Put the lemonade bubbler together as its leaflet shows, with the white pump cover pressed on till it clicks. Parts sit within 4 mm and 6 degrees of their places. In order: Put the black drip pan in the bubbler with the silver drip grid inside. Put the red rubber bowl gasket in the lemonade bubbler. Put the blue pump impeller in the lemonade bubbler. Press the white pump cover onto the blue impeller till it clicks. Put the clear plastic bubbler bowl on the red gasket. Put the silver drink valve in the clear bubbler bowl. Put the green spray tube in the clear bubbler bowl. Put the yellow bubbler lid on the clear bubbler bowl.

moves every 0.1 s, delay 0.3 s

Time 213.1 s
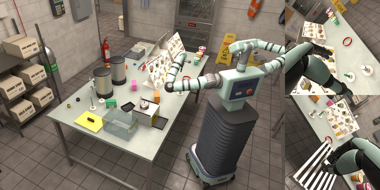C538 R740739697503600508403500525006t513529606i516547605m504547605e813700638 L591740656500600500475500403081t513510603i518411604m503410605e557739582

Re497514500 Le497502504
Re497514501 Le497502503
Re497514501 Le498502503
Re497514502 Le498502503
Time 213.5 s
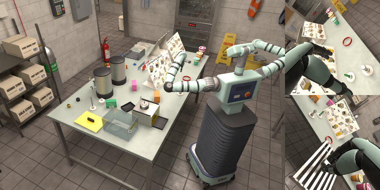C538 R740739698502600508403500525006t513529606i516547605m504547605e811705638 L591740656500600500475500403081t513510603i518411604m503410605e555739583

R500499498e497513502 Le499502502
Re498511502 L501499499e499502502
R501499499e498509503 Le500502502
R501499499e499507502
